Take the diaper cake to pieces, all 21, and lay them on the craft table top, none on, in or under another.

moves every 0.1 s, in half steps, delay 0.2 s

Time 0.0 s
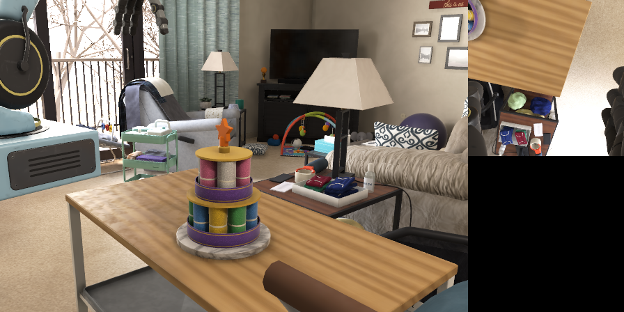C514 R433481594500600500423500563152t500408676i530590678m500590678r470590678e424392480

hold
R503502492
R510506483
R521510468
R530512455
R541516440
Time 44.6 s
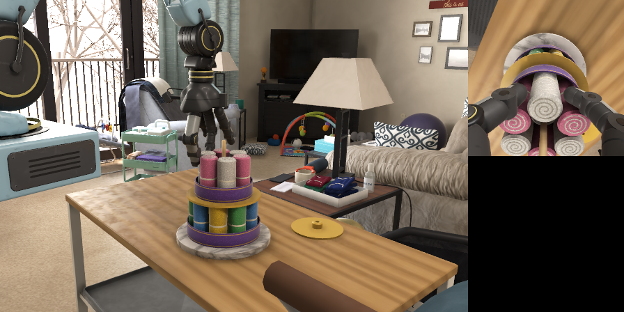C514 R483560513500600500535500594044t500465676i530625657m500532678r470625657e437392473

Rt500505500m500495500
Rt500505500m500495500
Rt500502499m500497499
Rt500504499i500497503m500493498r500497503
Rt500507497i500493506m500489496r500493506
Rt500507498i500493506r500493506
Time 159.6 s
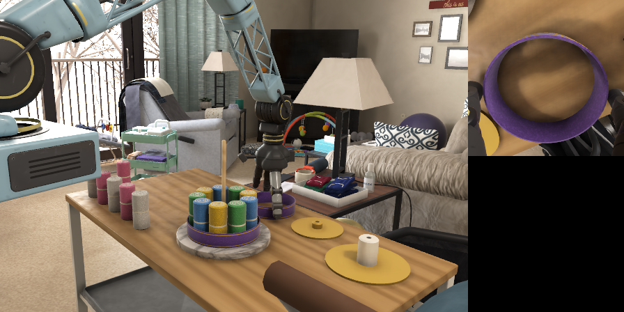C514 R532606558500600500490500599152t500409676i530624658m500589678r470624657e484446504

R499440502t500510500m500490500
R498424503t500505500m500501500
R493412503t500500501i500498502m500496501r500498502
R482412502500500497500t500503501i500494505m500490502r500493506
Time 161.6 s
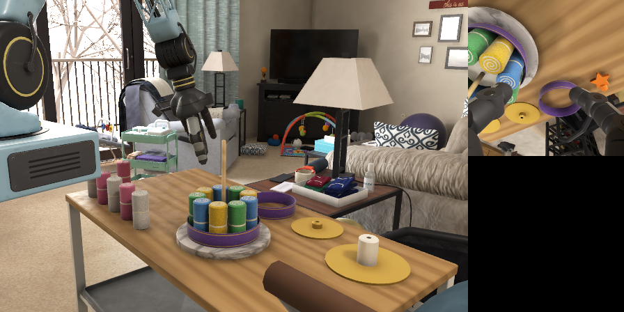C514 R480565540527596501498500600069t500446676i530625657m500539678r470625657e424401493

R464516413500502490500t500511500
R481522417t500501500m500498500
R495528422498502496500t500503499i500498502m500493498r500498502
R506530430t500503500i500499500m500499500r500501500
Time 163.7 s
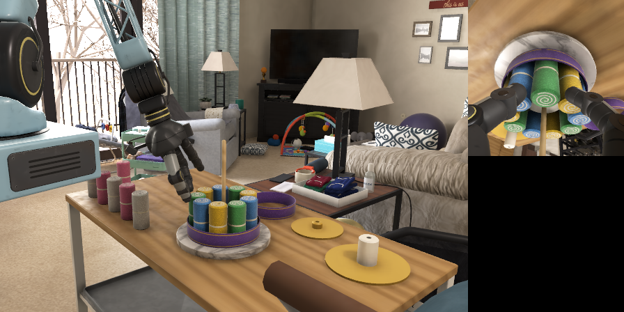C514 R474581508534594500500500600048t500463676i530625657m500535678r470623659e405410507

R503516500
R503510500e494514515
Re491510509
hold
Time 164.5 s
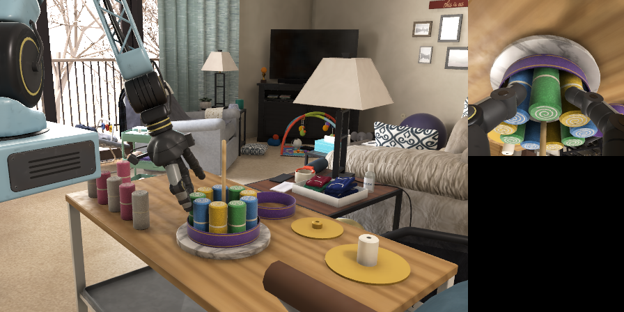C514 R475587507534594500500500600048t500463676i530625657m500535678r470623659e405416514

R507500500t500505500
Rt500505500m500496500
R503498500t500505500m500496500
Rt500505500m500496500
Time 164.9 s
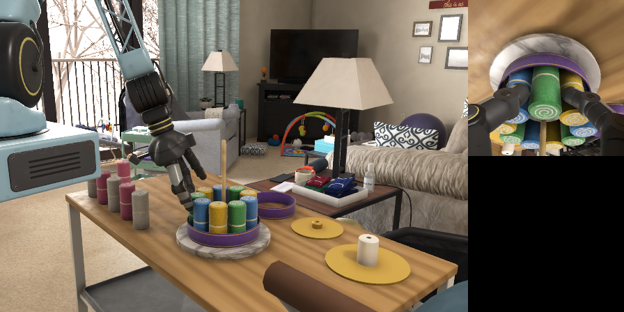C514 R476587508534594500500500600040t500467676i530625657m500530678r470622659e405416514

Rt500505500m500496500
Rt500505500m500496500
Rt500502499m500497499r500502498
Rt500504499i500495504m500493498r500499500
Rt500506497i500493506m500489496r500495504
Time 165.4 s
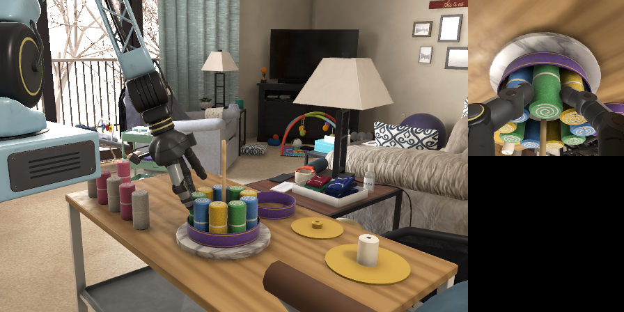C514 R476586508534594500500500600031t500473676i530625657m500527678r470622659e406415513

Ri500493506r500493506
Rt500508498i500492506m500488497r500494505
R502498501t500508498i500492506r500495503
Ri500492506r500495503
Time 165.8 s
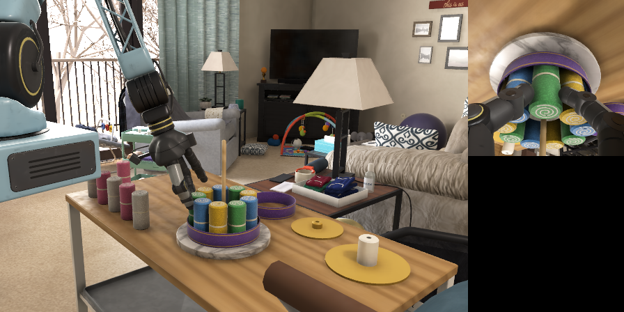C514 R476586508534594500500500600029t500473675i530618663m500526677r470614666e406416514

R500496500i500492505
Ri500492505m500487496r500502499
R500496500t500508498i500492505
R501494498t500509498i500492505
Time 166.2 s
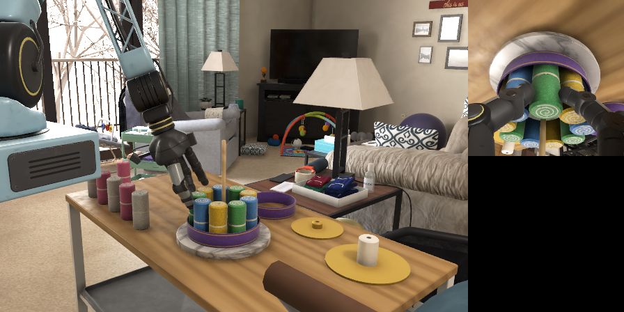C514 R476586508534594500500500600029t500473676i530608670m500526678r470603673e406415513

R500492500i500494503m500486496
R498488499t500509497i500497501r500501499
R500486500i500498500
R500484500i500497501m500485495
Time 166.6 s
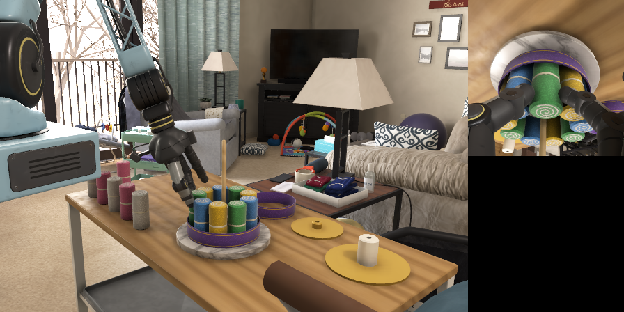C514 R476585508534594500500500600029t500474676i530599675m500526678r470607671e406414512

R501486498t500509497i500496502
R500486500
R500488500
R500490500
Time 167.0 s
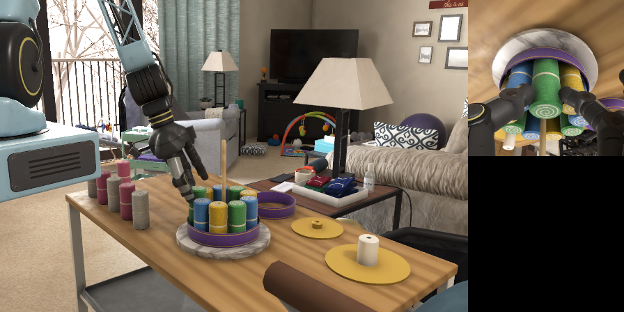C514 R476582508534594500500500600029t500474676i530596676m500526678r470603673e406411509

R500494500
hold
hold
hold
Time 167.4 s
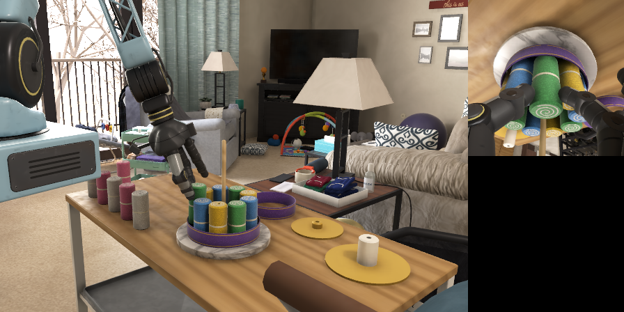C514 R476580508534594500500500600029t500474676i530595677m500526678r470603673e407409506

R500492500
R500484500
R500472500
R497462500
R498448499
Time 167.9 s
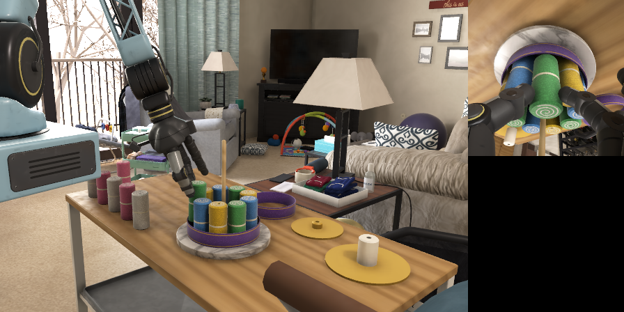C514 R476578508534594500500500600029t500474676i530595677m500526678r470603673e407407504

R497438498
R497430500
R496428509500502500500
R486438527500508500500
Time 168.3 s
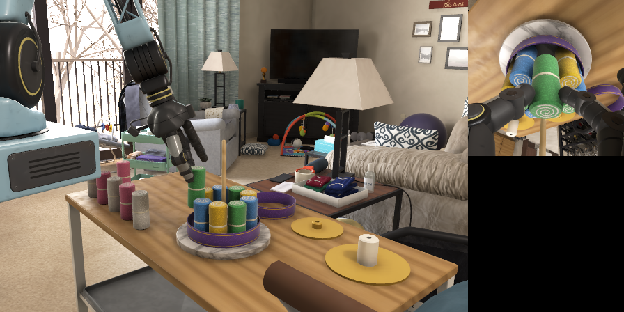C514 R475567508534594500500500600028t500474676i530595677m500526678r470603673e408398492

R473454547500514500500
R457476570498520499500
R446492582498524499500
R441500588500526500500
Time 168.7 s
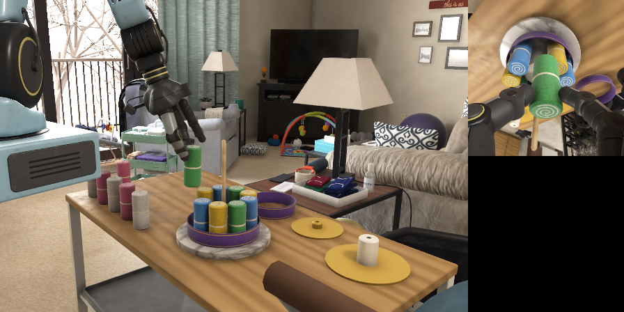C514 R472556514534594498506499600028t500474676i530595677m500526678r470603673e409390476

R442500591500526500500
R440498590500526500500
R437500590502526501500
R440500587502526501500e467530545
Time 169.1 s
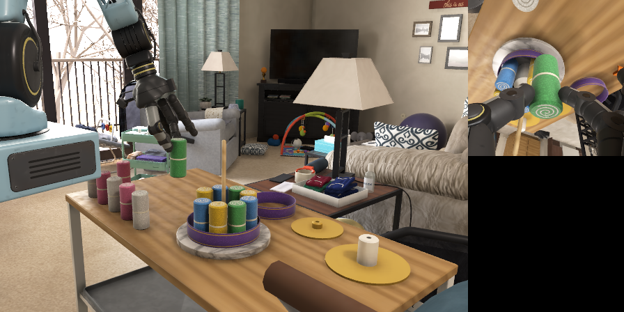C514 R460556531534594492524500597028t500474676i530595677m500526678r470603673e402393483

R444498588502526501500e469532547
R441496588500526500500e470532548
R440496587500526500500e473534547
R441498588502526501500e473538547
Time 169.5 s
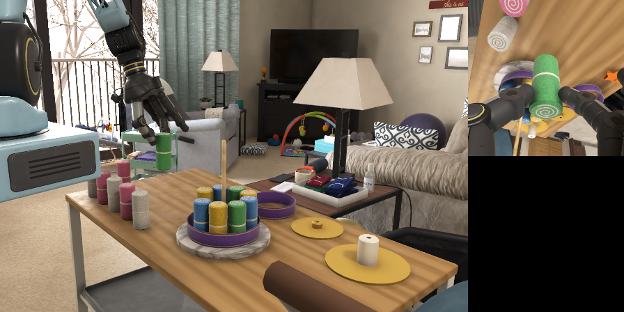C514 R448555549532594486542500591028t500474676i530595677m500526678r470603673e396399492

R443500589502526501500
R443500589502526501500
R443500589500526500500
R442500587502526501500
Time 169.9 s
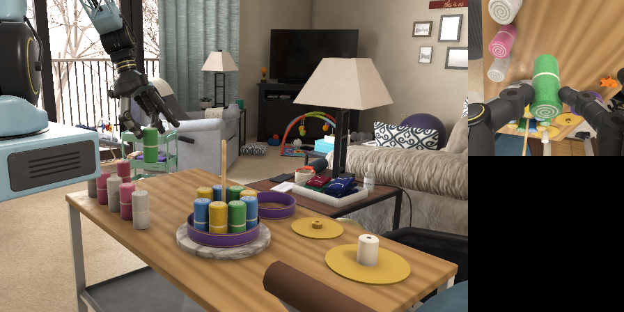C514 R436555567529594480558500582028t500474676i530595677m500525678r470603673e390407502

R442502587502526501500
R449514574502522501500
R458532561500518500500
R473560537
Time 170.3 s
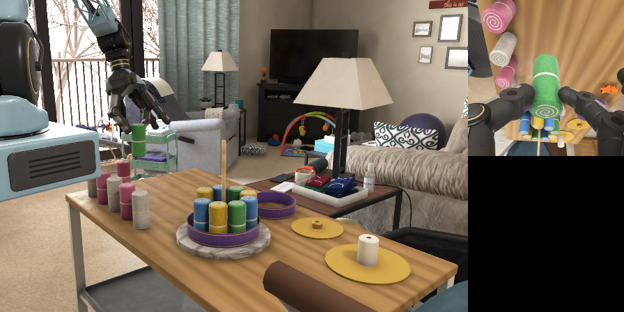C514 R424555584525594475572499570028t500474676i530595677m500525678r470603673e386416512

R489580519502504501500
R498592503502502501500
R503588500
R502578497
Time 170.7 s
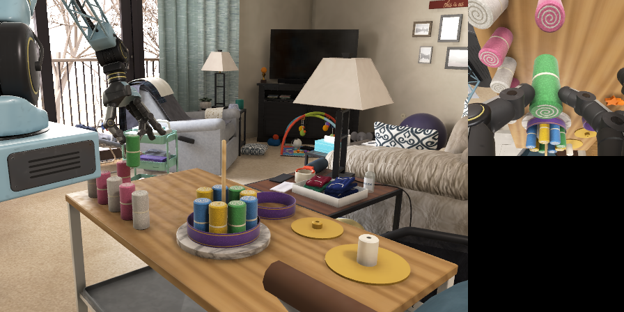C514 R419568591523594473576500565028t500474676i530595677m500525678r470603673e383428521

R502564497
R502552497
R501542498
R501530498
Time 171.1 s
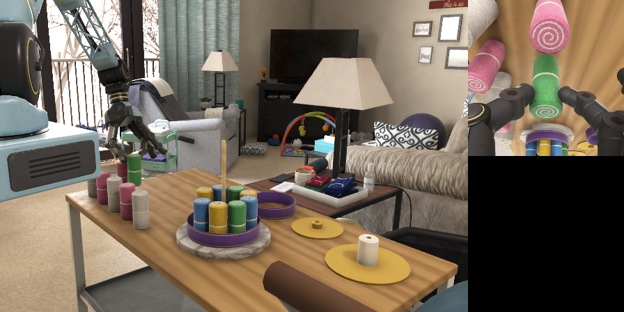C514 R420583591523594473577500564028t500474676i530595677m500525678r470603673e383437528

R501518498
R501508498
hold
hold
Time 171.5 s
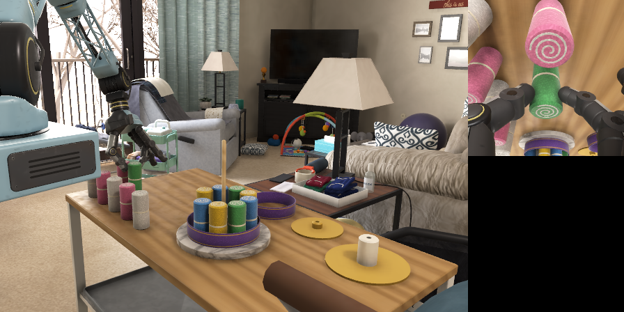C514 R420588590523594474577500564028t500474676i530595677m500525678r470603673e383440530

hold
R500500500
hold
R500502500
R500506500
R500508500
R500506500
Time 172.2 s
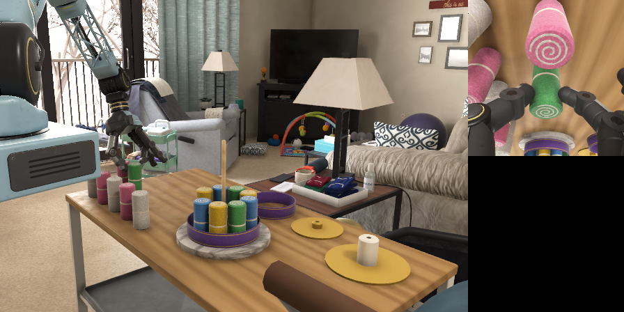C514 R420589590523594474577500564028t500474676i530595677m500525678r470603673e383441530

R500504500
R501506498
R500508500
R500508500
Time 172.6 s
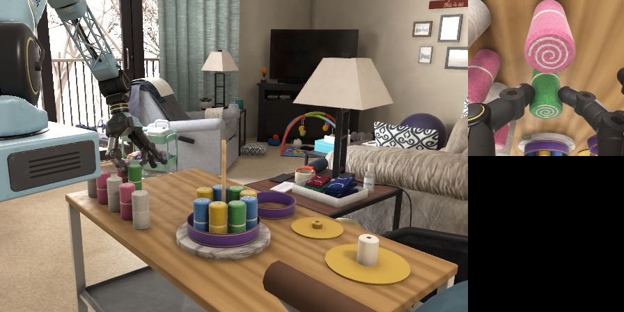C514 R420590590523594474577500564028t500474676i530595677m500525678r470603673e383442531

R500500500
R501498498
hold
hold
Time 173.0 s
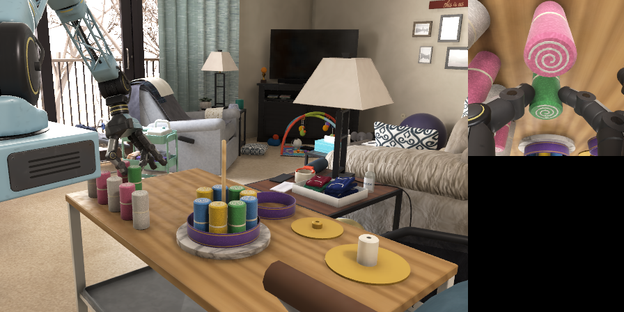C514 R419591591523594474577500564028t500474676i530595677m500525678r470603673e383442531

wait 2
Rr500506496
Rt500504499m500493498r500502499
Rt500499500m500500501r500501500
Rm500501500r500499500
Rt500499500
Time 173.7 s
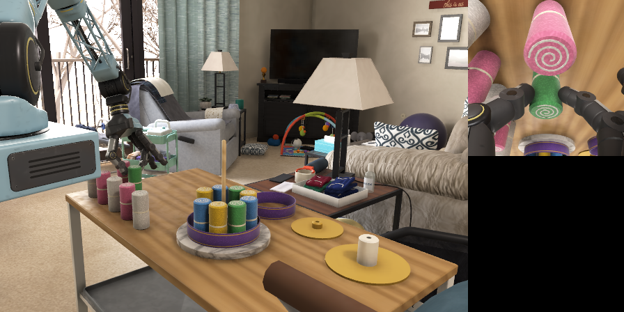C514 R420591590523594474577500564028t500474676i530595677m500525678r470604673e383442531

Rt500499500m500501499r500498501
Rt500498500i500504498m500501500r500500501
Rt500493500i500507497m500506500r500502499
Rt500490500i500517491m500509500r500514491
Rt500489500i500517490m500510500r500514490
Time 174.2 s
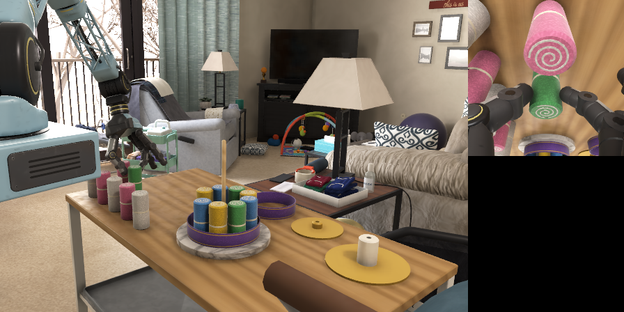C514 R420591590523594474577500564033t500472676i530595676m500528678r470603673e383442531

Ri500515490r500512491
Ri500511492r500513490
Ri500510491r500511491
Ri500507493
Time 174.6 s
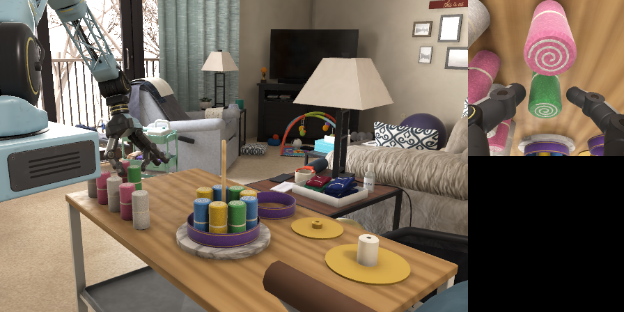C514 R420591590523594474577500564053t500461676i530613666m500537678r470613667e383442531

Ri500504496r500505496
Ri500503497r500503497
Ri500503497r500502498
hold
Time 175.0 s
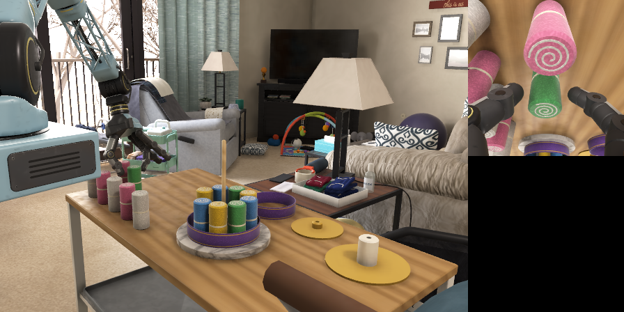C514 R420591590523594474577500564055t500459676i530619662m500538678r470623659e383442531

R500498500t500501500i500506494m500499500
R500486500
R500472500
R502454501
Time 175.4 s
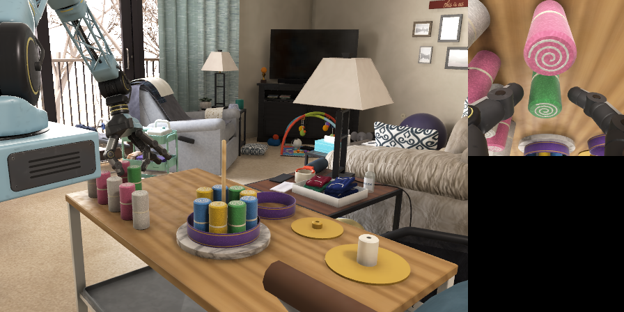C514 R420591590523594474577500564055t500459676i530618663m500538678r470624657e383442531

R501442498
R507432490500496500500
R516432477499492502500
R532446459500486503500
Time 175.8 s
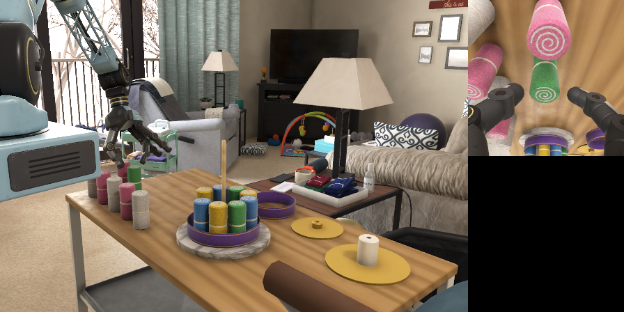C514 R420583591523594474576499564054t500460676i530619662m500538678r470624657e383437528

R547464442500482503500
R558476426502476501500
R567478420502474501500
R571482416500472503500
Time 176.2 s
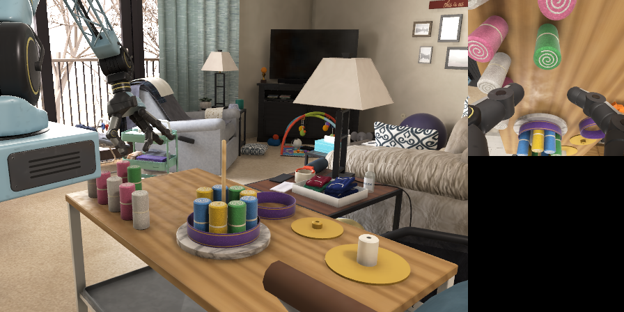C514 R425572583523594477571500571054t500460676i530619662m500538678r470624657e387425520

R568484416500474503500
R567488418500474503500
R566488419502472501500
R568486416502472501500
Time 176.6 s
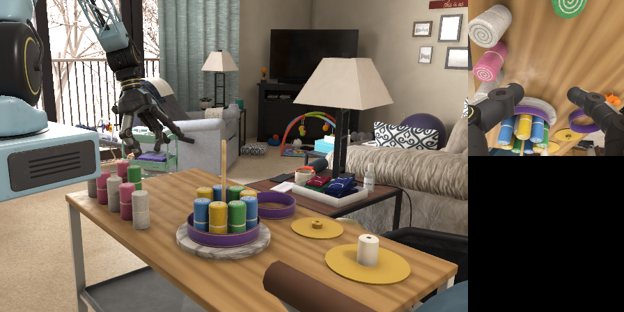C514 R439569567525595483556500583054t500460676i530619662m500538678r470624657e394413511

R567486415500474503500
R565486414499476502500
R568492416499476502500
R570496420500482500500
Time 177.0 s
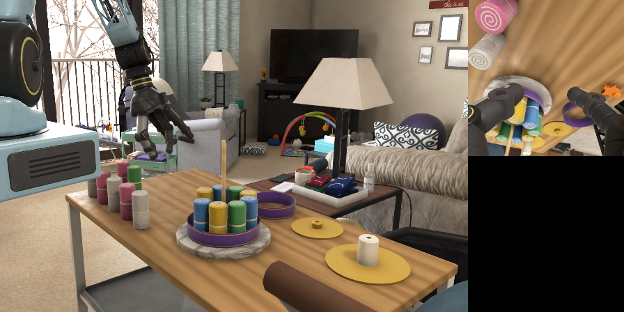C514 R452566551527596489539500592054t500460676i530619662m500538678r470624657e402404501

R573500422502488501500
R573506427500494500500
R570510430
R567512435
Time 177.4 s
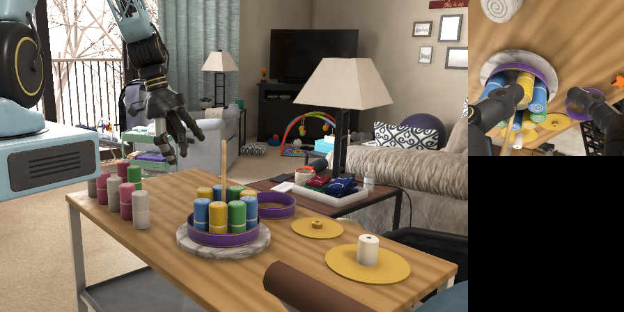C514 R466565535527596493526500597054t500460676i530619662m500538678r470624657e412399493

R558512443500500500500
R541520460
R524528478
R510530493
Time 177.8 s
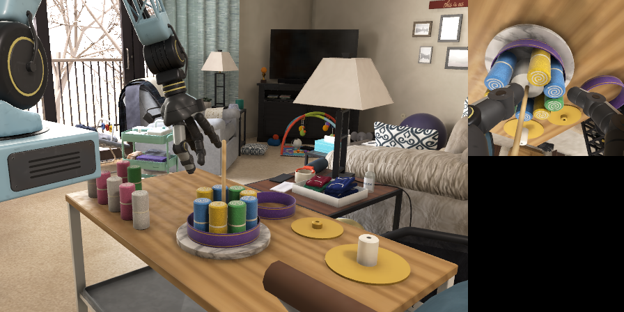C514 R479567522527596493525500597054t500460676i530619662m500538678r470624657e420398491

R504522498
hold
hold
hold
